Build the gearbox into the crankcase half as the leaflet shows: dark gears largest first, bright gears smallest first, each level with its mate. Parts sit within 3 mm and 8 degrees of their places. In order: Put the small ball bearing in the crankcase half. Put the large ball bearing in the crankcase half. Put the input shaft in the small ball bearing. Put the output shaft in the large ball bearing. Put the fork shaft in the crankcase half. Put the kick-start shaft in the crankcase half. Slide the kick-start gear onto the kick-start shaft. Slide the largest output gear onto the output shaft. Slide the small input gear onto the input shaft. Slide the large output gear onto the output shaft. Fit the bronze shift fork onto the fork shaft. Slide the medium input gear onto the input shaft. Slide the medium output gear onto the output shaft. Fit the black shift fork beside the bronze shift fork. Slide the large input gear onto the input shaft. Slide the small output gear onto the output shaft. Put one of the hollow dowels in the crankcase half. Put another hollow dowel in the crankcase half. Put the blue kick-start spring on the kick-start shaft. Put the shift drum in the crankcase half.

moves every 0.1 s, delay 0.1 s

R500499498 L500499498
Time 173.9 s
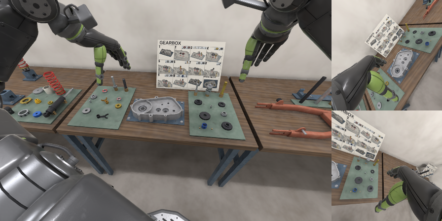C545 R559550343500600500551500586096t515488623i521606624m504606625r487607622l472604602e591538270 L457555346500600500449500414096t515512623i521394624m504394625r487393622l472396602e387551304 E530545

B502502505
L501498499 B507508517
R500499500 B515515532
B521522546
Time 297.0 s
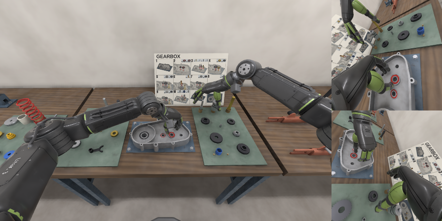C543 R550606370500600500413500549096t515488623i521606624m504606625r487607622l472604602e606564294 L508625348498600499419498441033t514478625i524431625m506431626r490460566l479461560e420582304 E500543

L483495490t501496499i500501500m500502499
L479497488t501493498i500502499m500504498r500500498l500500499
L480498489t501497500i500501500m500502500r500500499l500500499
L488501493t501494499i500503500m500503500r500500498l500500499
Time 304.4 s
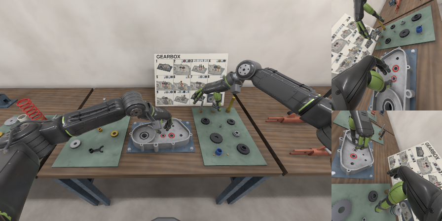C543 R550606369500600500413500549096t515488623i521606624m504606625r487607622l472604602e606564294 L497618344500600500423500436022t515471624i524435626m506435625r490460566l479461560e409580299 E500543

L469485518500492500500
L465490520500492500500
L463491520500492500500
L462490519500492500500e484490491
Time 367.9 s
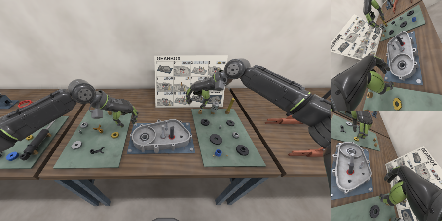C543 R536601369496600498418497558043t515518624i524576625m507576625r490540566l479539560e602563297 L456612348500600500414500448034t515478624i524429625m506429625r490460566l478461559e384572282 E500543

R540500515501503499500
R540501515500504499500
R540500515500504499500
R539499515500503498500e498495502
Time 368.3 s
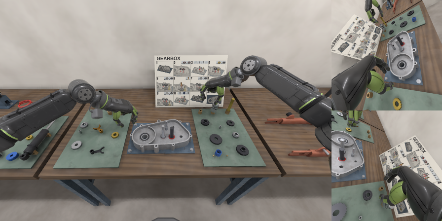C543 R554602377497600499422498562043t515518624i524576625m507576625r490540566l479539560e604563296 L456612348500600500414500448034t515478624i524429625m506429625r490460566l478461559e384572282 E500543

R538499515500503498500
R540498516501503499500
R541497516501503499500
R540498515500504499500
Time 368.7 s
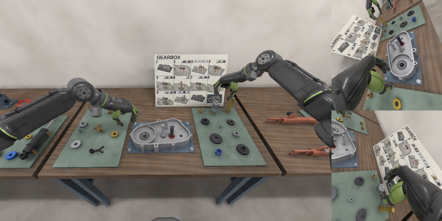C543 R571600384498600499424499566044t515518624i524576625m507576625r490540566l479539560e603560297 L456610348500600500414500448034t515478624i524429625m506429625r490460566l478461559e384571283 E500543

R537501513500504498500
R527511508
R517522504501501499500
R508526502
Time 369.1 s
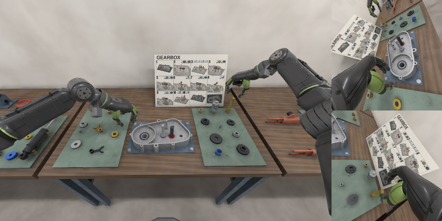C543 R587602390500600499428500569044t515517624i524576625m507576625r490540566l479539560e595559302 L456610348500600500414500448034t515478624i524429625m506429625r490460566l478461559e384571283 E500543

R502523500
R500517498
R500510498
R500504498
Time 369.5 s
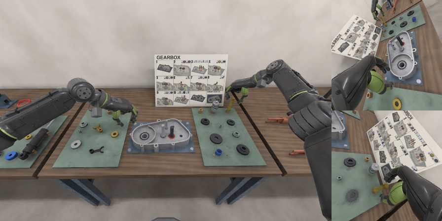C543 R589613391500600500428500569044t515517624i524576625m507576625r490540566l479539560e592563304 L456610348500600500414500448034t515478624i524429625m506429625r490460566l478461559e384571282 E500543

R499500499
hold
hold
hold
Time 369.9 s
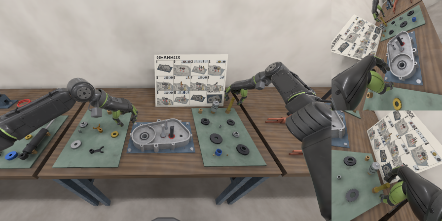C543 R589614391500600500428500569044t515517624i524576625m507576625r490540566l479539560e591564304 L456610348500600500414500448034t515478624i524429625m506429625r490460566l478461559e384571283 E500543

hold
R499499497
hold
R499498497
R499498498
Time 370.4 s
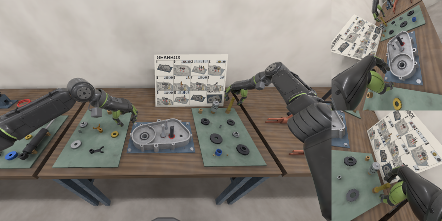C543 R589614391500600500428500569044t515517624i524576625m507576625r490540566l479539560e592564303 L456610348500600500414500448034t515478624i524429625m506429625r490460566l478461559e384571282 E500543

hold
hold
hold
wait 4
R498498500t500503500m500499500
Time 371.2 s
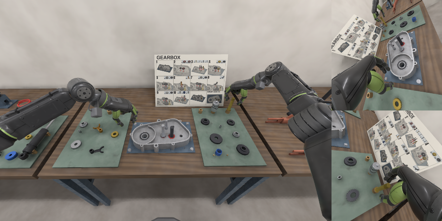C543 R589614391500600500428500569044t515517624i524576625m507576625r490540566l479539560e593564303 L456610348500600500414500448034t515478624i524429625m506429625r490460566l478461559e384571283 E500543

R497497501t501507499i500498500m500497499r500501499l500500499
R497497501t500506500i500496500m500495500r500501500l500499500
Ri500496500l500499500
Ri500496501m500496501r500500501l500500501
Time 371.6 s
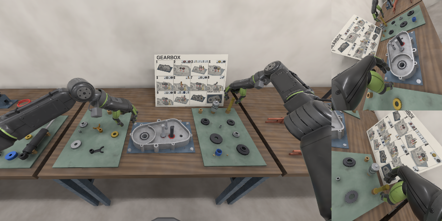C543 R588614392500600500428500569034t515523624i524573625m507572625r490541566l479539560e590563305 L456610348500600500414500448034t515478624i524429625m506429625r490460566l478461559e384571282 E500543

Ri500499500m499500500l500501500
Rt501506499i500497499m500497499r500500499l500501499
Rt500502500i500498500m500498500r500500499l500500499
Rt500505499i500496499m500496499r500500498l500500499
Rt500502501i500496501m500496501r500500501l500500501
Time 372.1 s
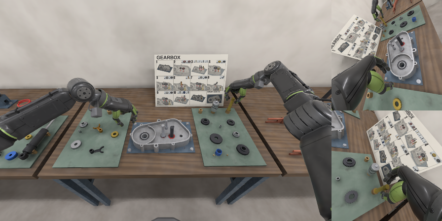C543 R588614392500600500428500569027t515527624i524570625m506569625r490541565l479539559e590563305 L456610348500600500414500448034t515478624i524429625m506429625r490460566l478461559e384571283 E500543

Ri500496500m500496500
Rt500502501i500496501m500496501
Rt500505500i500495500m500495500
Rt500506500i500495500m500495500
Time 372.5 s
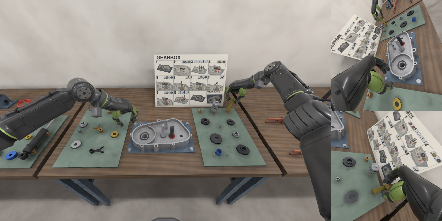C543 R588614392500600500428500569020t515529625i524565626m506564625r490541566l478539560e590563305 L456610348500600500414500448034t515478624i524429625m506429625r490460566l478461559e384571283 E500543

Rt500506500i500494500m500494500
Rt500505500i500494500m500495500
Rt500500499i500494500m500495500
Rt500505498i500497499m500498499l500500499
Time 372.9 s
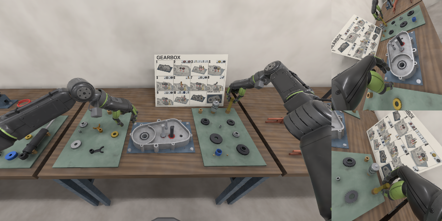C543 R588614392500600500428500569010t515534625i524559626m506558626r490541566l478539560e590563305 L456610348500600500414500448034t515478624i524429625m506429625r490460566l478461559e384571283 E500543

R499499498t501511497i499496498m500497498r500500498l500500498
Rt501517495i499496497m500496497r500500497l501500497
Ri498494497
Rr500500497l501501497
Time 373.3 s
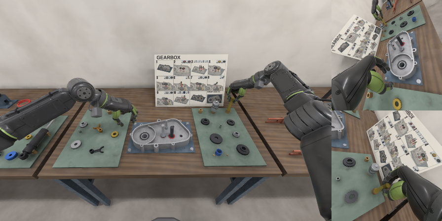C543 R588614392500600500428500569007t515535625i524558626m507557625r490541565l479539558e590563305 L456610348500600500414500448034t515478624i524429625m506429625r490460566l478461559e384571282 E500543

Ri498493498m499495498r500500497
Rt502514496r500500497l500500498
Rr500500497l500500498
hold
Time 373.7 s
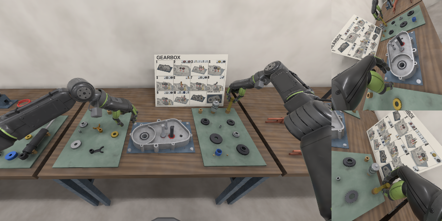C543 R588614392500600500428500569007t515535624i524558626m506557625r490541561l479540555e590563305 L456610348500600500414500448034t515478624i524429625m506429625r490460566l478461559e384571283 E500543

Ri499492497r500501497l500501498
hold
hold
Rr499501498l500501498
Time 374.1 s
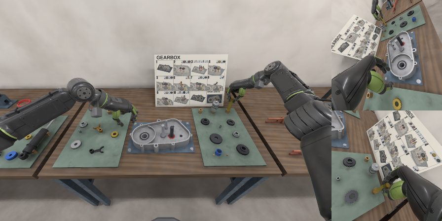C543 R588614392500600500428500569007t515536625i524558625m506556625r490541558l479541552e590563305 L456610348500600500414500448034t515478624i524429625m506429625r490460566l478461559e384571283 E500543

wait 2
R500496498
R500494497
R500491497
R500489497
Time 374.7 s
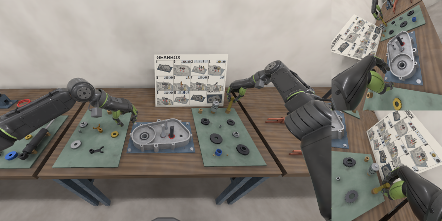C543 R588613391500600500428500569006t515536625i524558625m506556625r490542556l478542551e591563304 L456610348500600500414500448034t515478624i524429625m506429625r490460566l478461559e384571282 E500543

R500486498
R500483498
R500481498
R499480497
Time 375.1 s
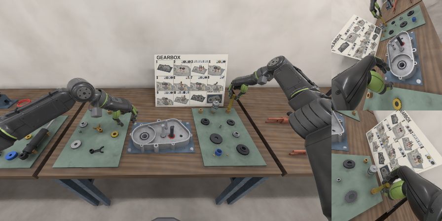C543 R589608391500600500428500569006t515536625i524559626m506556625r490542556l478542551e592561304 L456610348500600500414500448034t515478624i524429625m506429625r490460566l478461559e384571282 E500543

R494480493e513492493
R486481489
R478487483
R471495478
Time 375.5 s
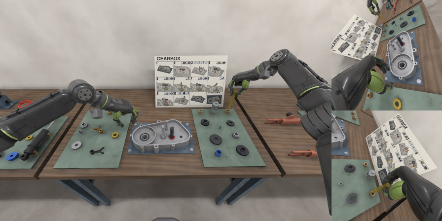C543 R582598386500600500428500570006t515536625i524559626m506556625r490542556l478542551e594556298 L453608346500600500414500449034t515478624i524429625m506429625r490460566l478461559e380568281 E500543

R468498477e521503483
R468498479
R468498481
R469498482
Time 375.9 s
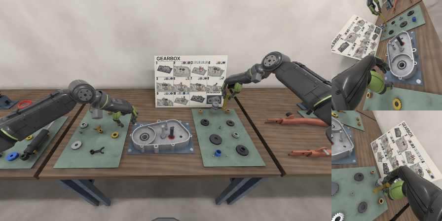C543 R573600380501600500428500569006t515536625i525559626m506556625r490542556l478542551e608561293 L456612348500600500414500448034t515478624i524429625m506429625r490460566l478461559e384572282 E500543

R468499480
R467499478
R467499478
R469498479e501497499
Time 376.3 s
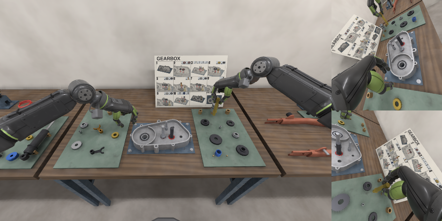C543 R559600372500600500428500569006t515536625i525559626m506556625r490542556l478542551e611562290 L456612348500600500414500448034t515478624i524429625m506429625r490460566l478461559e384572282 E500543

R469497479i497491497r500501500 Le501503501
R470496479e499497502
R470499477
R469497478
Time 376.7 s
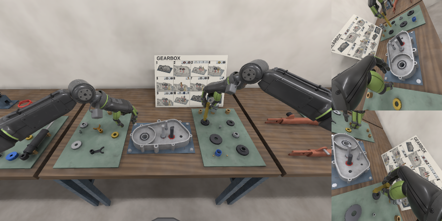C543 R545600362500600500428500569006t515536625i524559626m506556625r490543556l478542551e611561289 L456612348500600500414500448034t515478624i524429625m506429625r490460566l478461559e384573283 E500543

R469499479
R471498480
R471498480
R470500481
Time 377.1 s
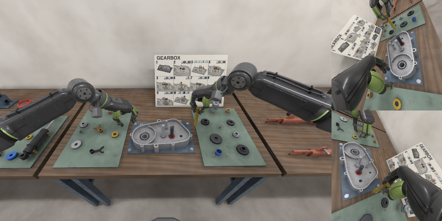C543 R532599354500600500428500569006t515536625i523559626m506556625r490543556l478542551e610560291 L456611348500600500414500448034t515478624i524429625m506429625r490460566l478461559e384572283 E500543

R470503482e488498511
R472506483
R482508489
R492512495
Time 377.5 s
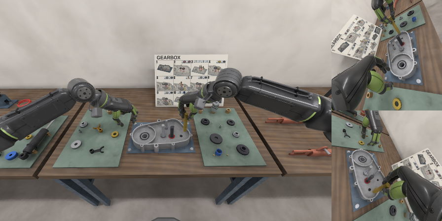C543 R519600346500600500428500569006t515536625i523559626m506556625r490543556l478542551e605559296 L456611348500600500414500448034t515478624i524429625m506429625r490460566l478461559e384572283 E500543

R498511498
R501508498
R501504498
hold
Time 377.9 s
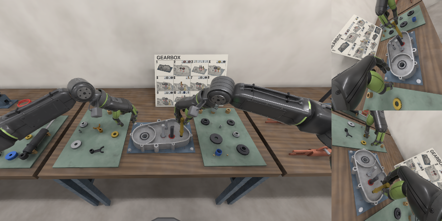C543 R517605345500600500428500569006t515536625i523559626m506556625r490543556l478542551e604561296 L457610348500600500414500448034t515478624i524429625m506429625r490460566l478461559e384572283 E500543

hold
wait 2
R501499500
R501499501
hold
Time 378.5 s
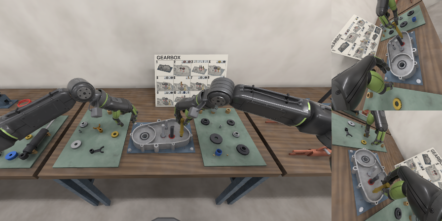C543 R517606345500600500428500569006t515536625i523559626m506556625r490543556l478542551e604562296 L456610348500600500414500448034t515478624i524429625m506429625r490460566l478461559e384572283 E500543

hold
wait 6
R501500498501500501500
R502501497503500502500
R503501497503500502500
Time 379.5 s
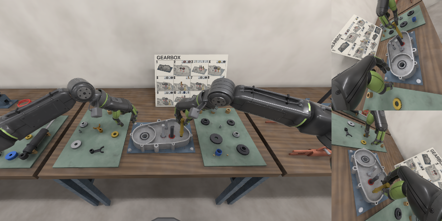C543 R517606345499600501428499569006t515536625i523559626m506556625r490543556l478542551e604562296 L456610348500600500414500448034t515478624i524429625m506429625r490460566l478461559e384572283 E500543

R503501498503500502500
R502502498502500502500
R501502499t501513496m500497499
hold
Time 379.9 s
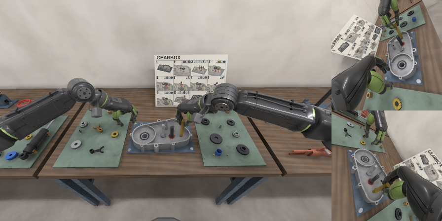C543 R518608344496600505428494569006t515536625i523559626m506556625r490543556l478542551e607564294 L456610348500600500414500448034t515478624i524429625m506429625r490460566l478461559e384572283 E500543

hold
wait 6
R500499500
hold
R500500500
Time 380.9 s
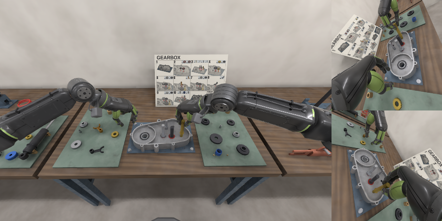C543 R518608345496600505428494569006t515536625i523559626m506556625r490543556l478542551e607564294 L457610348500600500414500448034t515478624i524429625m506429625r490460566l478461559e384572283 E500543

R500502500
R500503499
R500503499
R500502499
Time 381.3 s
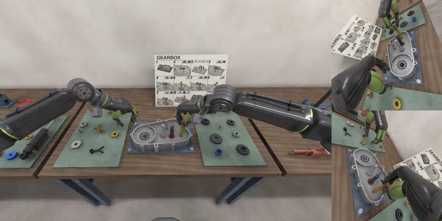C543 R518609345496600504428494569006t515536625i523559626m506556625r490543556l478542551e606565294 L457610348500600500414500448034t515478624i524429625m506429625r490460566l478461559e384572283 E500543

R500502499
hold
hold
hold
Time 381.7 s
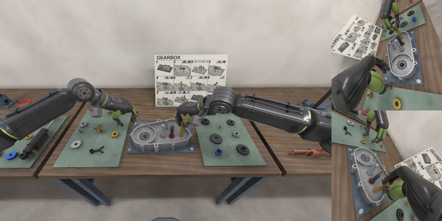C543 R518611345496600504428494569006t515536625i523559626m506556625r490543556l478542551e606565294 L456610348500600500414500448034t515478624i524429625m506429625r490460566l478461559e384572283 E500543

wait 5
R501501498
R501503498
R500504498
R500504499
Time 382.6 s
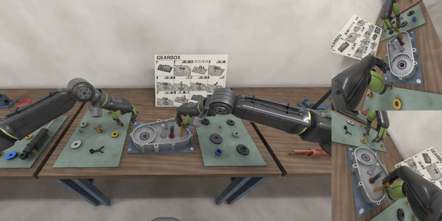C543 R518612345496600505428494569006t515536625i523559626m506556625r490543556l478542551e607566294 L457610348500600500414500448034t515478624i524429625m506429625r490460566l478461559e384572283 E500543

R500504499
R500503499
R500502499
R501501499
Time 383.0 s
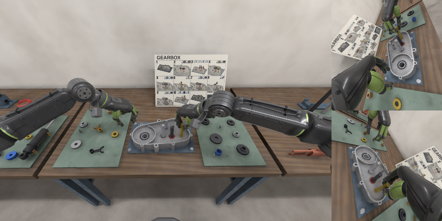C543 R518614345496600505428494569006t515536625i523559626m506556625r490543556l478542551e606567293 L456610348500600500414500448034t515478624i524429625m506429625r490460566l478461559e384572283 E500543

hold
hold
R500499499
hold
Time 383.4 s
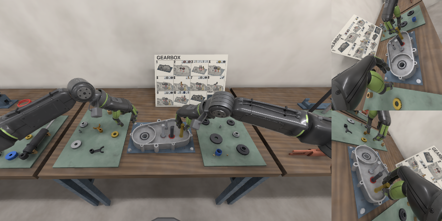C543 R518614345496600505428494569006t515536625i523559626m506556625r490543556l478542551e606567293 L456610348500600500414500448034t515478624i524429625m506429625r490460566l478461559e384572283 E500543

hold
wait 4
Rt500510497i499491497
Rt500504499i500497499m500499499
Rt500499500i500501500m500501500
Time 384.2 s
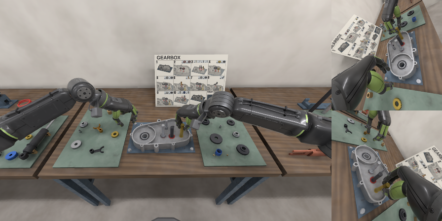C543 R518614345496600505428494569006t515536625i524559626m506556625r490543556l478542551e606567293 L456610348500600500414500448034t515478624i524429625m506429625r490460566l478461559e384572283 E500543

Rt500497500i499503500m500503500
Rt500495500i500505500m500505500
Rt500491499i500509499m500510500r500499504l500499501
Rt500494500i500506500l501498506
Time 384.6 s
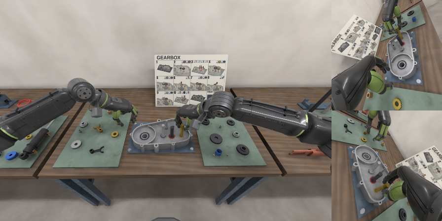C543 R518614345496600505428494569015t514532625i524563626m506561625r490543556l478542551e606567293 L456610348500600500414500448034t515478624i524429625m506429625r490460566l478461559e384572283 E500543

Ri500502500m501504500r500497504l500499504
Rt501497500i500502500m501503500r500499505l500499503
Ri500501500r500499505l501498503
R500498499m500502500r500501503
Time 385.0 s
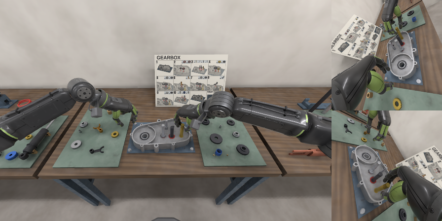C543 R518614345496600505428494569027t515526625i524569625m506568625r490540563l478540556e606567293 L457610348500600500414500448034t515478624i524429625m506429625r490460566l478461559e384572283 E500543

Rt500499500r500500502l501499502
hold
Rr500500501l500501501
hold
R500498499
R500491499l500500501
R501482500
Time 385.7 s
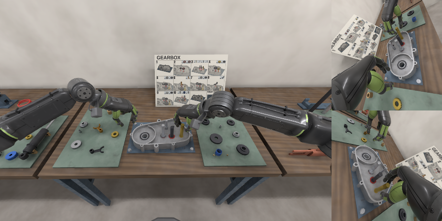C543 R518614345496600505428494569030t515524624i524569626m506569625r490540566l479539559e606567294 L456610348500600500414500448034t515478624i524429625m506429625r490460566l478461559e384572283 E500543

R503474501e501485501
R507470501
R519476500499495499500
R532488498497491498500
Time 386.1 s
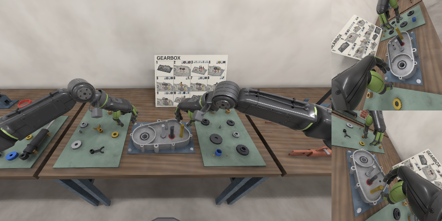C543 R519604345496600505428494569030t515524624i524569626m506569625r490540566l479539560e607562293 L457611348500600500414500448034t515478624i524429625m506429625r490460566l478461559e384572283 E500543

R539496499497489497500
R541501499497489497500
R539507498
R536514497
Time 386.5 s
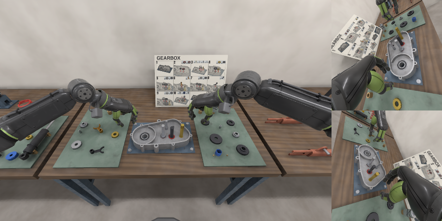C543 R535602345500600500418500558030t515524624i524569626m506569625r490540566l479539560e615561286 L456611348500600500414500448034t515478624i524429625m506429625r490460566l478461559e384572283 E500543

R536518498500499500500
R536518500
R530515500
R523512499e507499488
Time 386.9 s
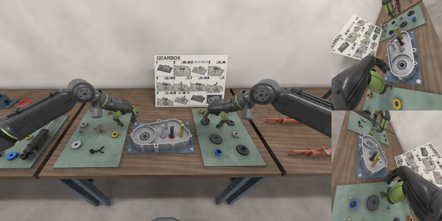C543 R551609345500600500417500556030t515524624i524569626m506569625r490540566l479539560e621563276 L456611348500600500414500448034t515478624i524429625m506429625r490460566l478461559e384572283 E500543

R516509498
R510505499
R505503499
hold
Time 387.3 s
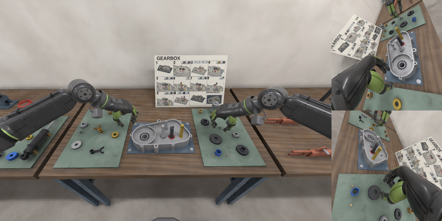C543 R559614345500600500417500556030t515524624i524569626m506569625r490540566l479539560e624564272 L456611348500600500415500448034t515478624i524429625m506429625r490460566l478461559e384572283 E500543

hold
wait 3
R499499499
R498499499
hold
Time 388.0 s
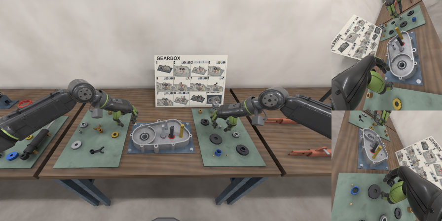C543 R559615345500600500417500556030t515524624i524569626m506569625r490540566l479539560e624564272 L456611348500600500414500448034t515478624i524429625m506429625r490460566l478461559e384572283 E500543

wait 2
Rt500499500i500502500
Rt500492502i499510502m499492495
Rt499480502i496522502m499481480
Rt500471500i496530499m499476462
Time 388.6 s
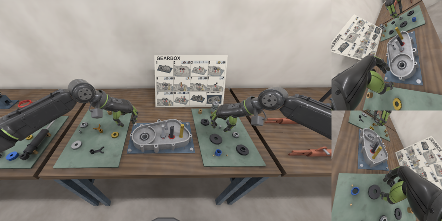C543 R559615345500600500417500556033t515522625i523573626m506567624r490540566l479539560e624564272 L456611348500600500414500448034t515478624i524429625m506429625r490460566l478461559e384572283 E500543

Rt500473497i494525496m500485460
Rt501483496i495514496m501495476
Rm501499490
Rt500497499m501500495
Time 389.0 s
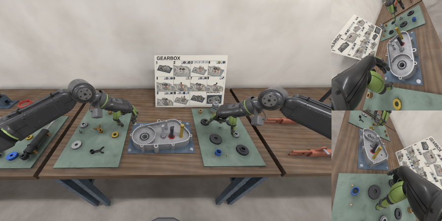C543 R559615345500600500417500556069t515491624i517605624m506544580r490540566l479539560e624564272 L456611348500600500414500448034t515478624i524429625m506429625r490460566l478461559e384572283 E500543

Rm500500496
Lt500501500i500499500
Lt500507501i499491502m499508495
Lt500519502i496479502m499521480
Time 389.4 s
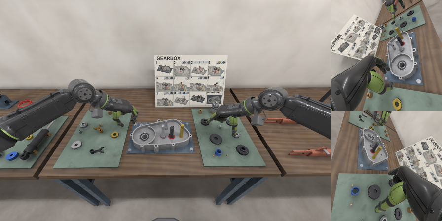C543 R559615345500600500417500556072t515487623i516606624m506544575r490540566l479539560e624564272 L456611348500600500414500448035t515478624i524428625m506429625r490460566l478461559e384572283 E500543

Lt500528500i494474500m499526461
Lt500526497i493477496m500517461
Lt500516497i497487497m500505477
Li497495498m501500489
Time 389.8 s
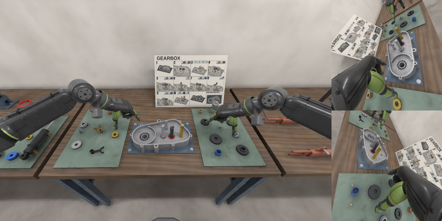C543 R559615345500600500417500556072t515488623i516606624m506544574r490540566l479539560e624564272 L456611348500600500414500448065t515508624i517399625m505457582r490460566l478461559e384572283 E500543

Lm501500495
Lm501500496
Rt500506502i500498501 L497500499t500495501i499506501
Rt500511503i500494502m500500499r500500499l500500499 L492503500t500492502i500508502
